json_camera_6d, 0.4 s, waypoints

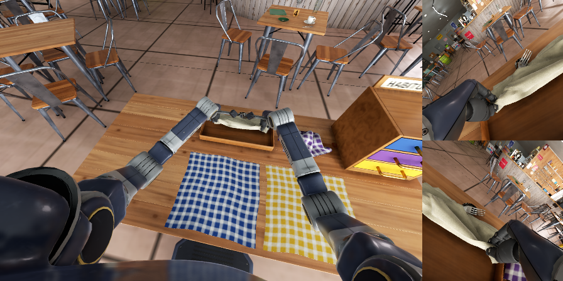R 256 -65 784, 2 52 85, 21 -84 51, 0, tips 15 41 125, 22 52 126, 4 49 126, -13 46 122, -28 49 110. L 24 -104 812, 1 52 86, -20 84 -50, 0, tips 18 -49 123, 24 -61 128, 5 -41 121, -12 -47 122, -27 -49 110. Base. Head 12 54. Camera 661, 0 -58 -81
{"right": {"position": [0.256, -0.065, 0.784], "rotation": [-0.978, -0.166, 0.122, 0.206, -0.837, 0.507], "gripper": 0.000, "thumb": [0.015, 0.041, 0.125], "index": [0.022, 0.052, 0.126], "middle": [0.004, 0.049, 0.126], "ring": [-0.013, 0.046, 0.122], "little": [-0.028, 0.049, 0.110]}, "left": {"position": [0.024, -0.104, 0.812], "rotation": [0.979, 0.167, -0.115, -0.202, 0.839, -0.505], "gripper": 0.000, "thumb": [0.018, -0.049, 0.123], "index": [0.024, -0.061, 0.128], "middle": [0.005, -0.041, 0.121], "ring": [-0.012, -0.047, 0.122], "little": [-0.027, -0.049, 0.110]}, "base": [0.000, 0.000, 0.000], "head": [0.201, 0.949]}

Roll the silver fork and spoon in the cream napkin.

{"right": {"position": [0.256, -0.050, 0.801], "rotation": [-0.978, -0.169, 0.118, 0.206, -0.824, 0.528], "gripper": 0.000, "thumb": [0.020, 0.078, 0.106], "index": [0.019, 0.031, 0.116], "middle": [0.005, 0.039, 0.120], "ring": [-0.013, 0.047, 0.122], "little": [-0.028, 0.049, 0.110]}, "left": {"position": [0.024, -0.089, 0.830], "rotation": [0.979, 0.165, -0.118, -0.203, 0.828, -0.524], "gripper": 0.000, "thumb": [0.020, -0.077, 0.107], "index": [0.019, -0.031, 0.116], "middle": [0.005, -0.041, 0.121], "ring": [-0.012, -0.047, 0.122], "little": [-0.027, -0.049, 0.110]}, "base": [0.000, 0.000, 0.000], "head": [0.199, 0.949]}
